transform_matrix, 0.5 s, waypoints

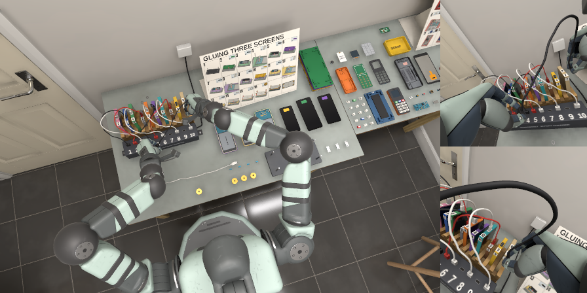R 617 -14 226, 0 38 -92, 100 0 0, 1, tips 13 30 104, 13 49 105, 6 38 54, -8 35 48. L 506 124 251, 24 -29 -92, -87 -49 -7, 5, tips 12 -27 105, 13 -50 106, 6 -38 53, -8 -36 47. Base. Camera 185 6 1253, 25 -10 -96, -28 -96 2
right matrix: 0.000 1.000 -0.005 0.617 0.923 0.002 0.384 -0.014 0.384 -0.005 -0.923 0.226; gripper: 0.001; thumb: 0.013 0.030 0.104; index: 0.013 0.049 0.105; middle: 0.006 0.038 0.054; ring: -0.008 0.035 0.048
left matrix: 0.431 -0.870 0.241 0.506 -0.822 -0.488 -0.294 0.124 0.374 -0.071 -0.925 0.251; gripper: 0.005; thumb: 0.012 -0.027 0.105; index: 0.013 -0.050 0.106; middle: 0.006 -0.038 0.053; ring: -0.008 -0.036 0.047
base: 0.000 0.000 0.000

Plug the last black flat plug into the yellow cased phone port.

right matrix: 0.002 1.000 0.001 0.674 0.924 -0.002 0.383 0.006 0.383 0.001 -0.924 0.218; gripper: 0.000; thumb: 0.013 0.036 0.102; index: 0.014 0.043 0.103
left matrix: 0.533 -0.756 0.380 0.530 -0.636 -0.654 -0.409 0.078 0.558 -0.024 -0.830 0.205; gripper: 0.000; thumb: 0.013 -0.038 0.102; index: 0.015 -0.039 0.102; middle: 0.006 -0.037 0.053
